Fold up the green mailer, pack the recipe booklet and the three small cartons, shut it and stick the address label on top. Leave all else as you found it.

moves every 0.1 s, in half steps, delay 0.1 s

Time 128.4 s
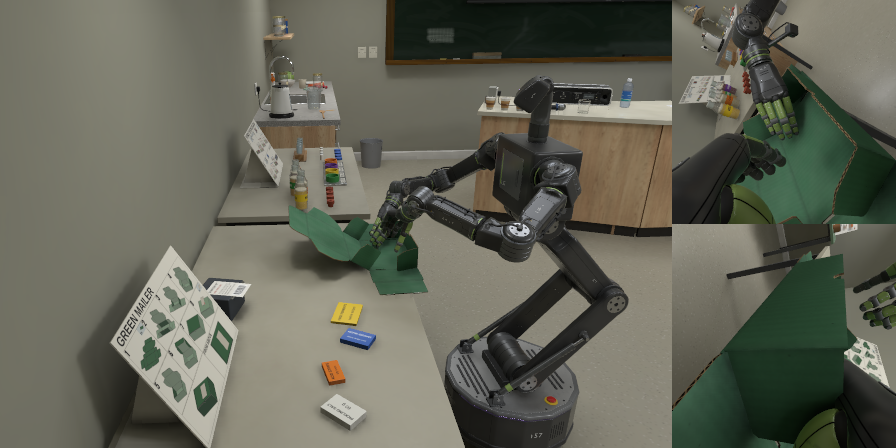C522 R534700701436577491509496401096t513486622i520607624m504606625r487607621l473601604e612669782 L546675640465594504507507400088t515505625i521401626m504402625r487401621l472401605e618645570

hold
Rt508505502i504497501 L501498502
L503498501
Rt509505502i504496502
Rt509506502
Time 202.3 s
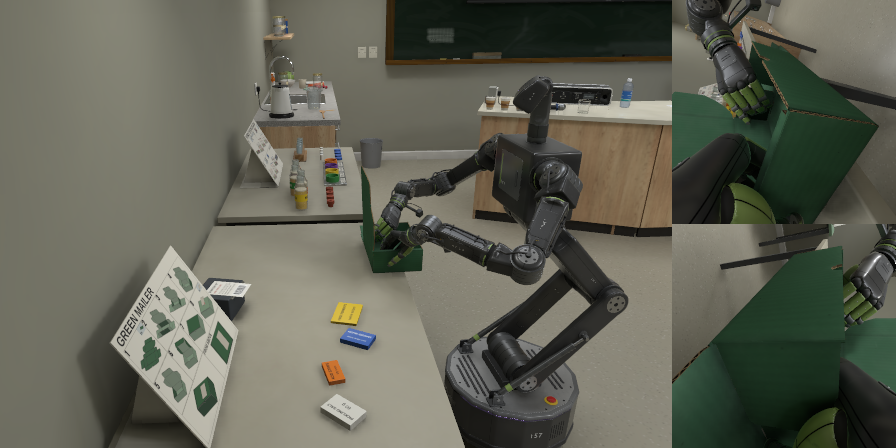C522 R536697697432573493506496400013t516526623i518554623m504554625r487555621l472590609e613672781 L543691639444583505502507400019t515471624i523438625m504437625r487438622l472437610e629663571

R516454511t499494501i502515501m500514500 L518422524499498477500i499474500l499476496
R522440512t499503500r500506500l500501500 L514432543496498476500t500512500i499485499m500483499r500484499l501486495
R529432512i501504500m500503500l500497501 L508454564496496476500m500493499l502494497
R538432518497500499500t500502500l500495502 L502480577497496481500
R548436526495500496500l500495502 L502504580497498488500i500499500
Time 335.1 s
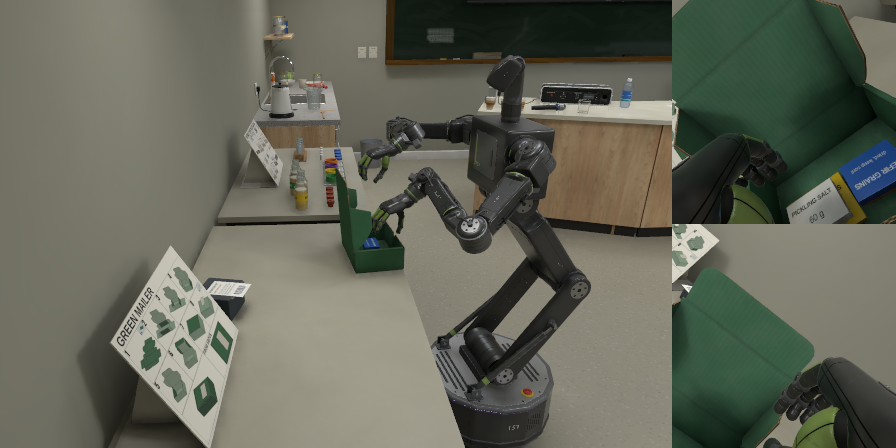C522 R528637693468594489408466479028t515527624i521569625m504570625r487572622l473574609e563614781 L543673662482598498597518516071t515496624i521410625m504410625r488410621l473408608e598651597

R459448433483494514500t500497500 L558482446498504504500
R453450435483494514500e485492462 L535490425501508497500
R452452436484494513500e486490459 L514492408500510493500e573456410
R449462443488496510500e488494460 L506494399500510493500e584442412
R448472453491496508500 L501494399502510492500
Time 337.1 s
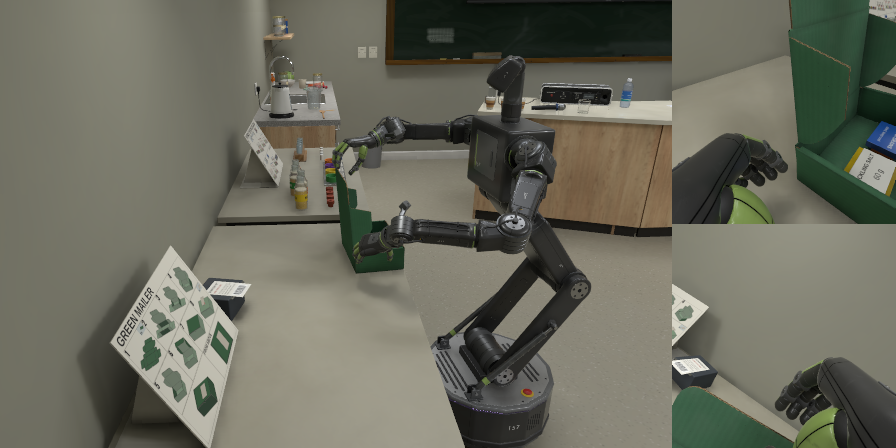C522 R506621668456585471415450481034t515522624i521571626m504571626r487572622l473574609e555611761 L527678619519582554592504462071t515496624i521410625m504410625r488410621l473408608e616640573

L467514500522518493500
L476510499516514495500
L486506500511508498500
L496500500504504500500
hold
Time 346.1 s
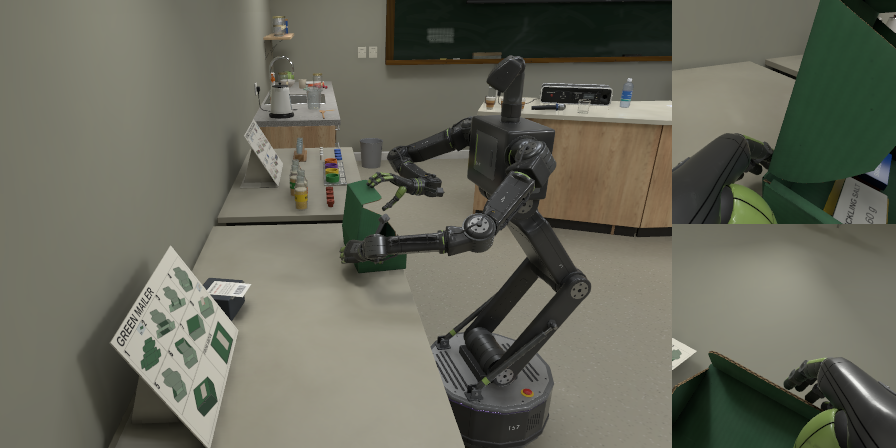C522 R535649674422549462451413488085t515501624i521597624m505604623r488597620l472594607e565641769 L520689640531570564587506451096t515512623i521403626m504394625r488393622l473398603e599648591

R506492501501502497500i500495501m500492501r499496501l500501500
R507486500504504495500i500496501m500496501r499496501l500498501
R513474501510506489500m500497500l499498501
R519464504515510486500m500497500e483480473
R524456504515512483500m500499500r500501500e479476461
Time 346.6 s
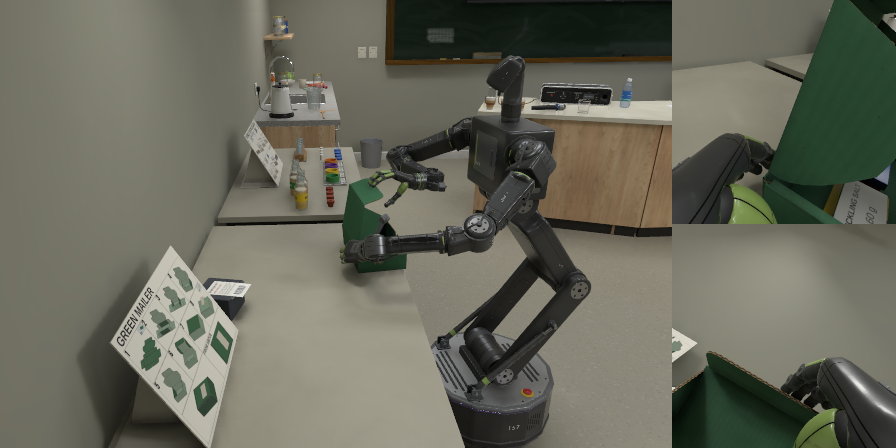C522 R537645674424556468446417486076t515501624i521592625m504593625r487592622l472595607e564640767 L520689640531570564587506451096t515512623i521404626m504394625r488393622l473398603e599648591

R523452502516512480500e478474455 Li500502500
R512450497516510477500e478470452
R499450491514506474500i500501500e482466457
R490450485512502471500e483464463
R483452480511500469500e486464464
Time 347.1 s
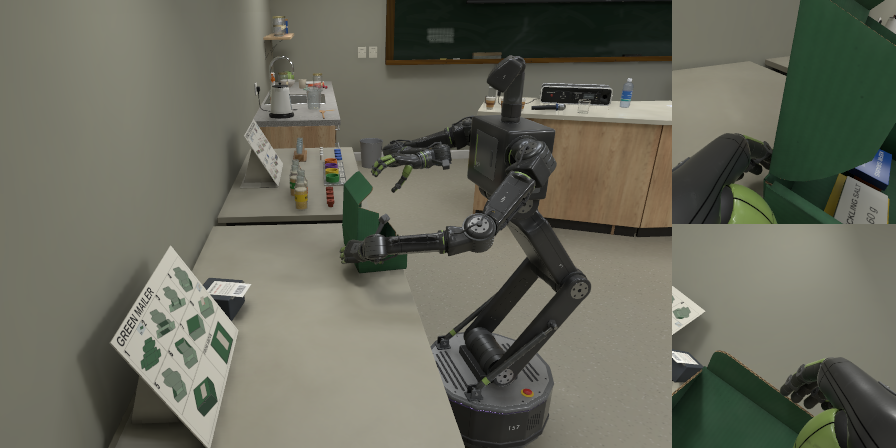C522 R540633673436575483428434481076t515501624i521592626m504592625r487593622l472594607e558632755 L520689640531570564587506451096t515512623i521405626m504394625r488393622l473397603e599648591

R475456476508500468500e489466464 Li500501501
R466460470508498468500
R449470462509496470500
R435476454509496470500e490442470
R430482450508494471500e490424478
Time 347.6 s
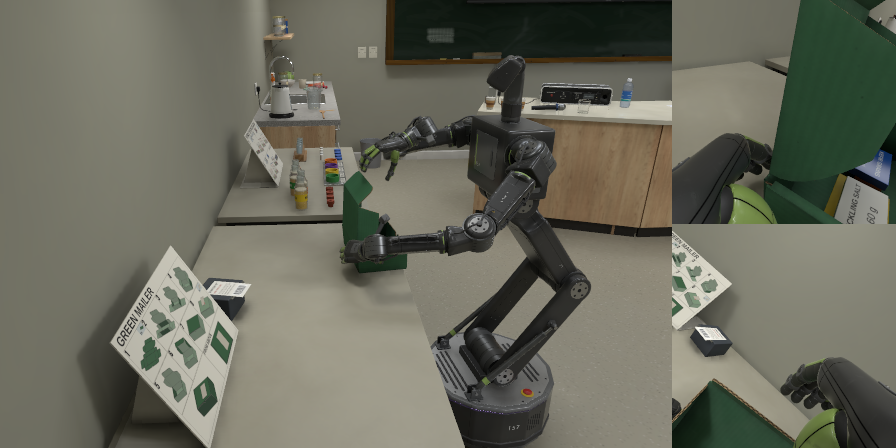C522 R530624664462592490412461474076t515501624i521592626m504592625r487593622l472594607e555623745 L520689640531570564587506451096t515512623i521405627m504394625r488393622l473397603e599648591

R432486454507496474500e496440472 Li500499499
R448490467505496482500 Li500498499
R467492478503498491500 Li500497499
R486496493501500497500 Li500493499
R497498502 Li500492498
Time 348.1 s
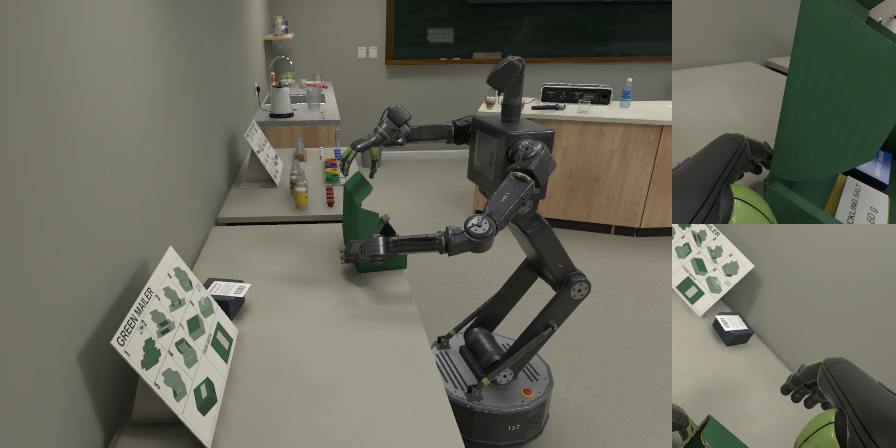C522 R516621655481598494407480470076t515501624i521592626m504592625r487593622l472594607e554609736 L520689640531570564587506451096t515512623i521403626m504394625r488393622l473397603e600648591

R500500504498500501500 Li500493498
hold
R501498502
hold
R496500500
R486506497500498500500
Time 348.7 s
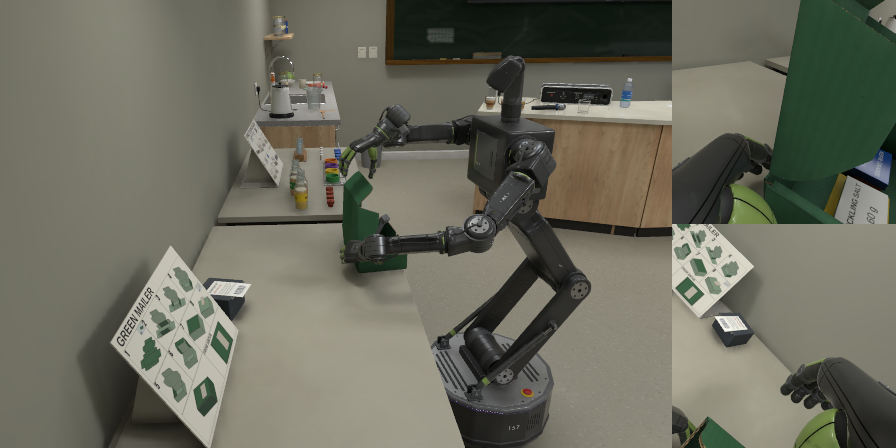C522 R516621655481598494407480470076t515501624i521592626m504592625r487593622l472594607e554609736 L520689640531570564587506451096t515512623i521397625m504394625r488393622l472397603e600648591

R483516496 L505498504
R487526499 L507498503
R507532503 L508498502500498500500
R530530509501500497500 L509496503
R546526513 L511496502
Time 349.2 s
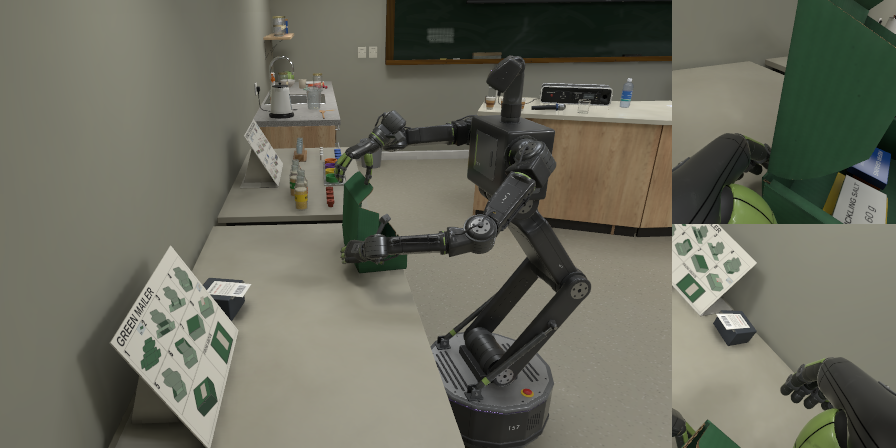C522 R513627654481598494407480469076t515501624i521592626m504592625r487593622l472594607e554613736 L521689640531570564587506451096t515512623i521397625m504394625r488393622l472397603e601648590

R556524514502500496500 L509496503500498500500
R559526514501500494500e500514512 L508498505
R556532514501500494500
R554536513501500494500e501512509 L504498502
R553538511503500493500e499500513
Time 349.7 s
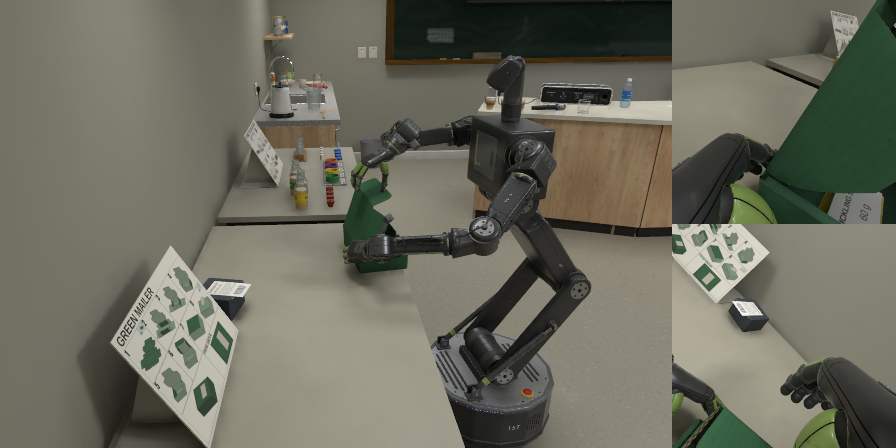C522 R528635656485599495407484468075t515502625i521592626m504592625r487593622l472594607e554618739 L523689640530570564588506452096t515512623i521397625m504394625r488393622l472397603e603649589

R551540512t501498500e500508512
R548542512502500496500e503522505
R545548511503498493500e505530504
R543550511e505530504
R534546509501500497500
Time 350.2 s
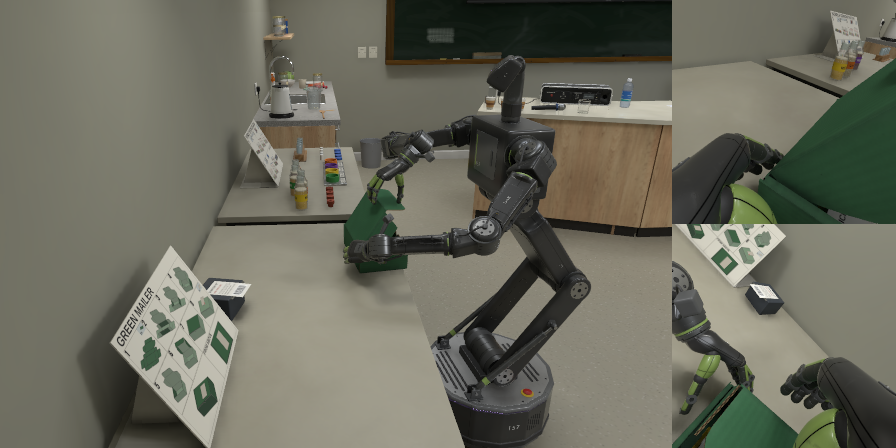C522 R541647659490599496406489468076t515501625i521592626m504592625r487593622l472594607e555622742 L523689640530570564588506452096t515512623i521397625m504394625r488393622l472397603e603649589

R524540508
R513536506t500499499
R505532504498500504500
R499528503498500508500 L501498502
R497526502497500509500
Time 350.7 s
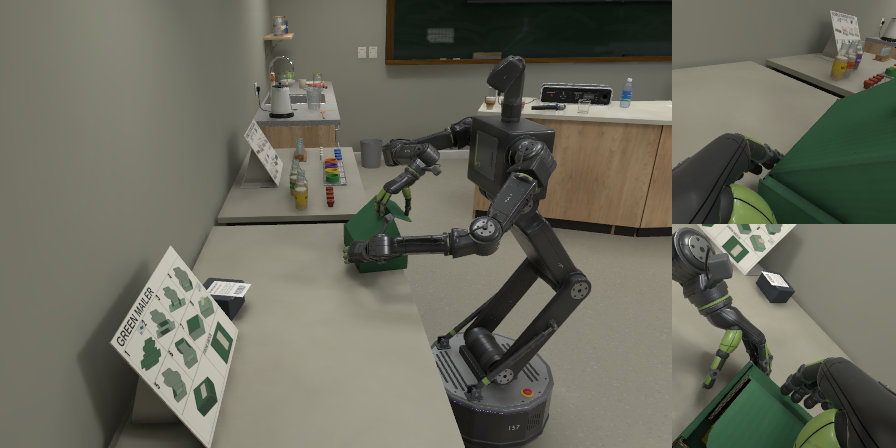C522 R547659660490599496406489468078t515499624i521592626m504592625r487593622l472594607e556629743 L523689640530570564588506452096t515512623i521397625m504394625r488393622l472397603e603649589

R493524500496500512500
R488520500494500513500t499502501
R483520499497500509500
R479518497499500506500t499503501
R479518497t499505501 Li501497499
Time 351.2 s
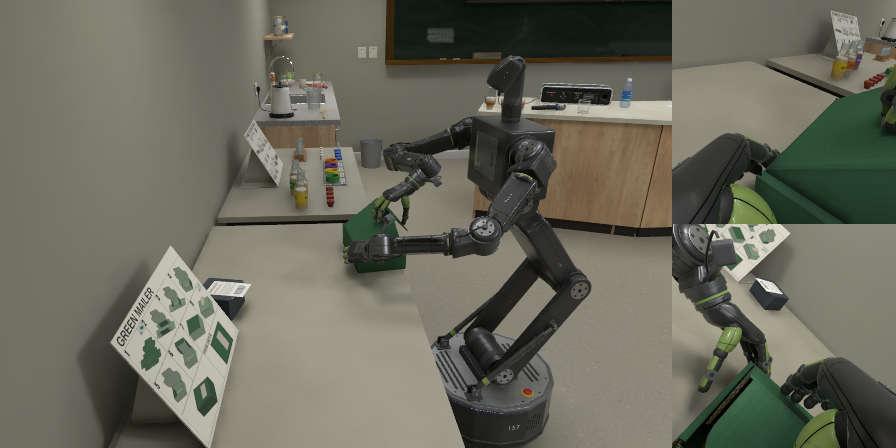C522 R544665659481598493407480468079t515498624i521592626m504592625r487593622l472594607e557633745 L523689640530570564588506452096t515512623i520396625m504394625r488393622l472397603e603649589

R484520498498500504500t499506501
R491524501497500507500t499507501
R499526503497500507500t500507501e503508505
R508522505t500505501r500496500l500497501
R513520506t500508501i500497500m500498500r500494500l500495502
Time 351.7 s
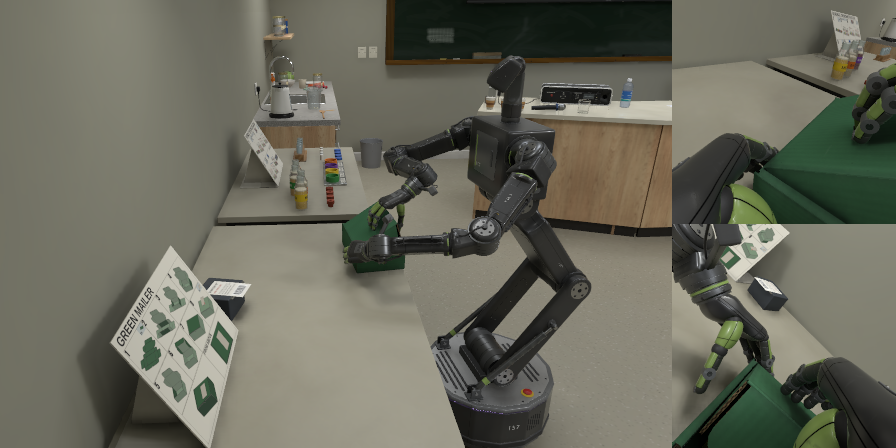C522 R540671658477597492408476468079t515498624i521593626m504592625r487593622l472594607e558635746 L523689640530570564588506452096t515512623i520393624m504394625r488393622l472397603e603649589

R516518506501500494500i500495501 Li502500500
R515512505504500488500m500496500
R513510506505500490500m500494500r500499500
R512512504r501499500 Li501500500
R509512503
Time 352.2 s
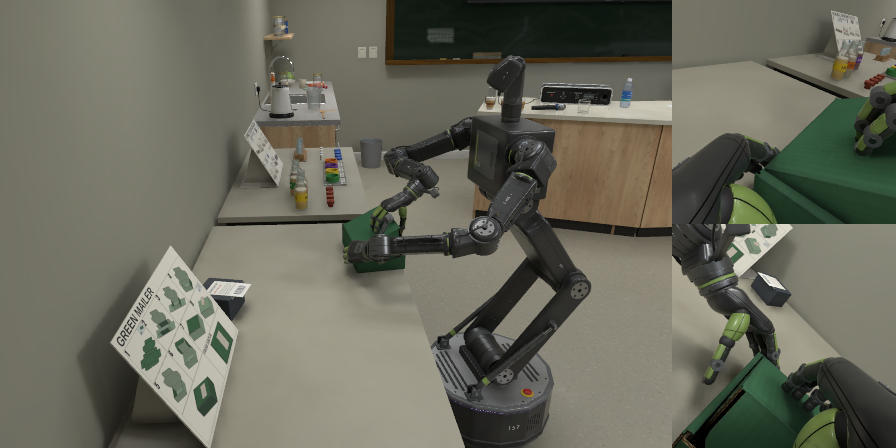C522 R542674659479598493408478469080t515501625i521596625m504596625r487589622l472589609e559636746 L523689640530570564588506452096t515512623i522394624m504394625r488393622l472397603e603649589

Rr500499500
hold
R509512503503500491500 Li500499500
R510514505505500485500
R513518506507498481500r500499500
R519524507510498475500
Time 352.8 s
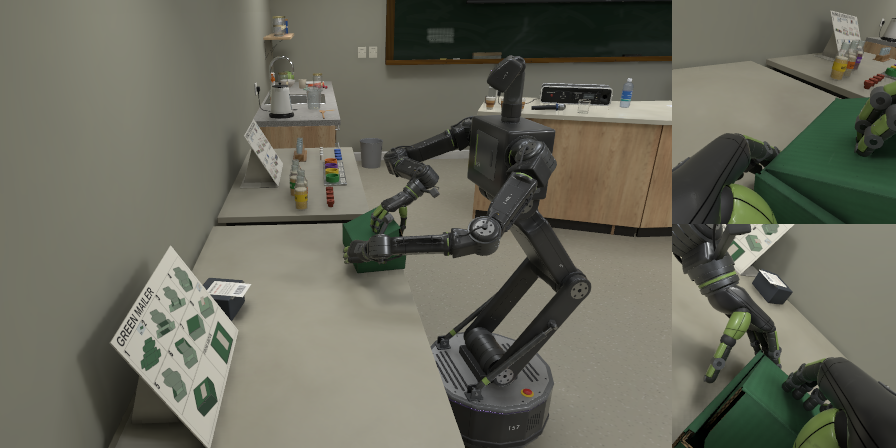C522 R543673659482598494407481469081t515501625i521597625m504597625r487590622l472589609e559636745 L523689640530570564588506452096t515512623i522394624m504394625r488393622l472397603e603649589

R522532508510500472500t500505500i500492501m500492501 Li499500500
R523544509511498474500r501498500 Li499501500
R524550508511498476500r501498501
R523554509
R522556508r501497501
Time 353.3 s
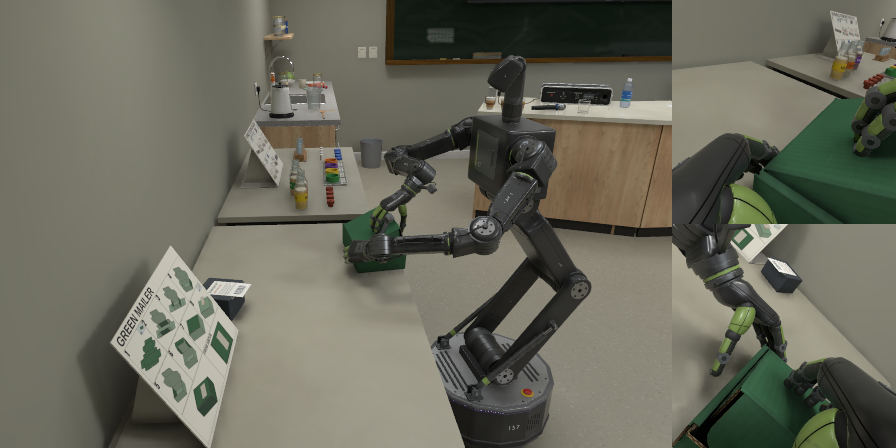C522 R544673659491599497406490468080t515507625i521602624m504603623r487595621l472589609e559636744 L523689640530570564588506452096t515512623i521394624m504394625r488393622l472397603e602649589

R498500501500500500500r501497501
hold
R500502500t500503500i500492501m500493501r500499500
Ri500495500m500496500l500499500
hold
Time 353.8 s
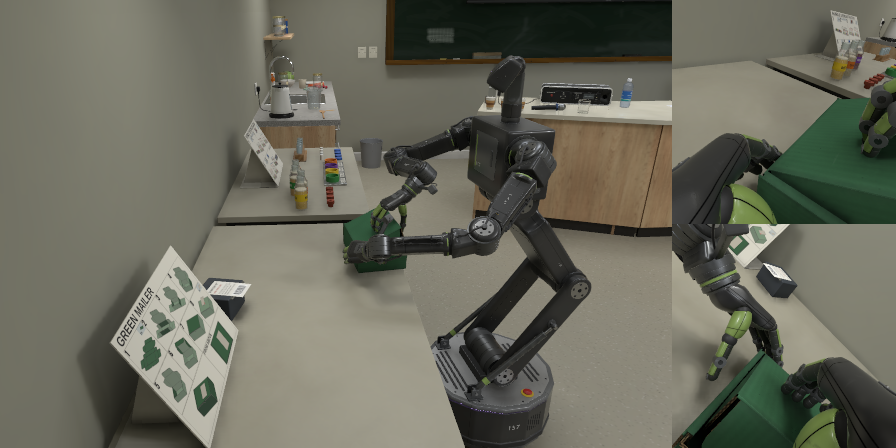C522 R543672659487599496406486469076t515502625i521594625m504594625r488593622l472589609e559636744 L523689640530570564588506452096t515512623i521394624m504394625r488393622l472397603e603649589

Rr500499500
R515526505505498485500t500504501
R528554506510498475500
R530564507511498474500t500502500i500495501
Rt500501500
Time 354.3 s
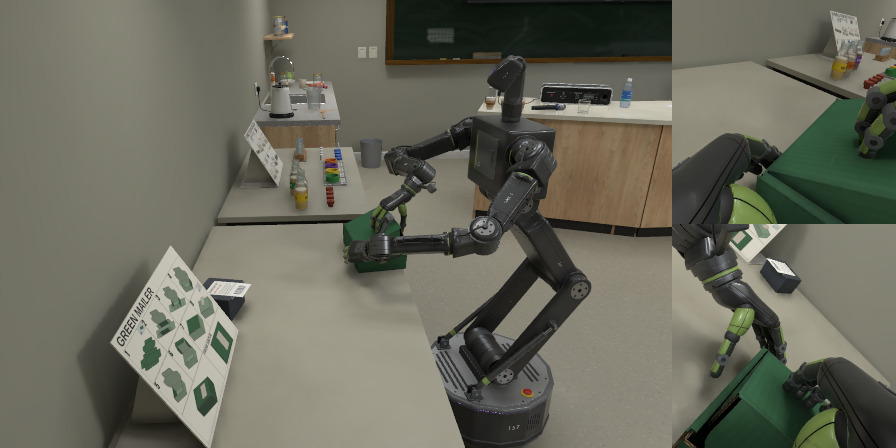C522 R544673659491600496405491469077t515506625i520598624m503598622r488593621l472588609e559636744 L523689640530570564588506452096t515512623i521394624m504394625r488393622l472397603e603649589

R497500499500500500500t500501500i501489503r500498501
R494500499i501488502
Rt500503500m501494501r500499500
Rm500497501
hold
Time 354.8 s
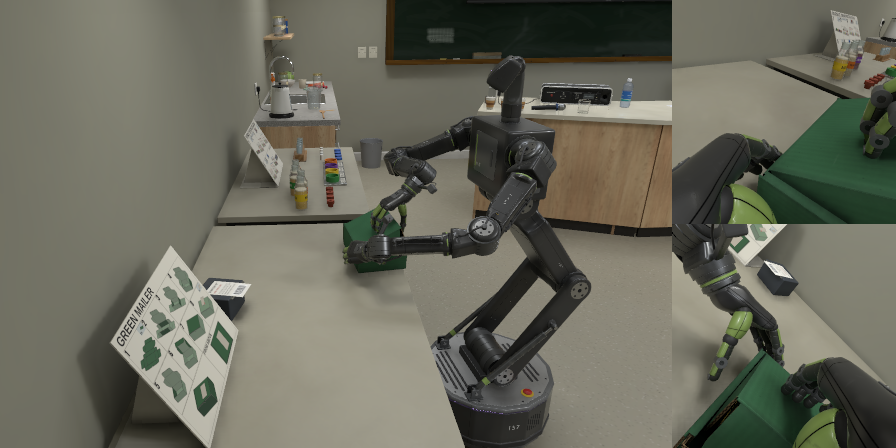C522 R543672659489599496405488470076t515502625i521593625m504593624r487593622l472588609e559637744 L523689640530570564588506452096t515512623i521394624m504394625r488393622l472397603e602649589

Rt500504500r500499500
R504502502503498493500t500503500i500496501
R502496503503498491500t500502500i500497501 L502498503
R498482504503498491500 L503496505498500501500
R495478503503498491500
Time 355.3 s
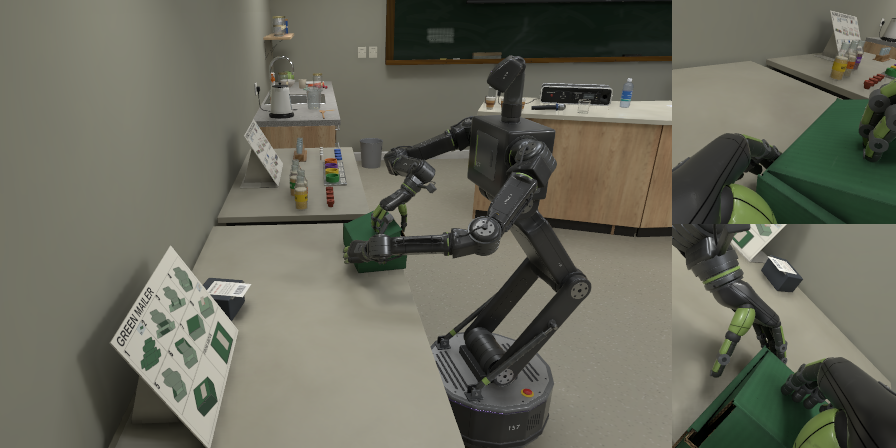C522 R544672659493600497405492469077t516501625i521592626m504593625r487592622l472588609e559636744 L523689640530570564588506452096t515512623i521394624m504394625r488393622l472397603e603649589

R494482502503500491500t499505500i500497500r500499500
R493486500503500493500t499504500i500498500
R491492501502500496500
R488500500501500497500t499503501
R488504500t499502501i500501500 Li501502501
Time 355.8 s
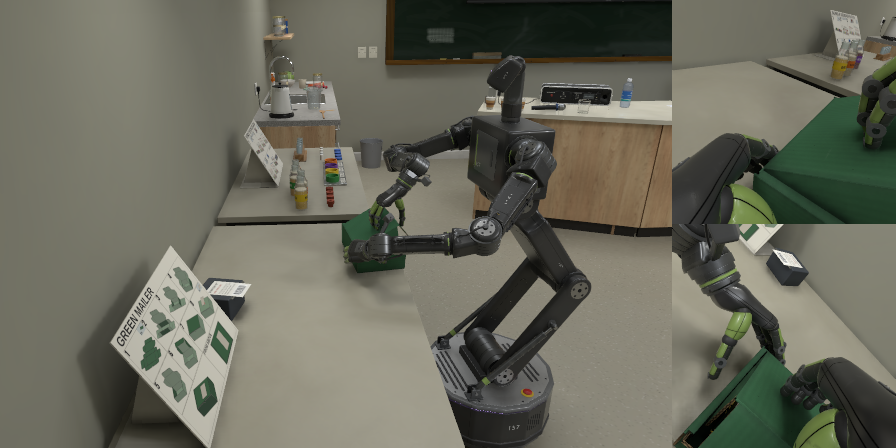C522 R542668659500600500405500468075t516500624i521590626m504590625r487592622l472588609e558633742 L523689640530571564588506452096t515512623i520393623m504394625r488393622l472397603e603649588

R488506500
R493506500
R496504500t500511501i500498500m500499500r500499500 Li502504501
R497502502t500512501i500497500
Li502504501
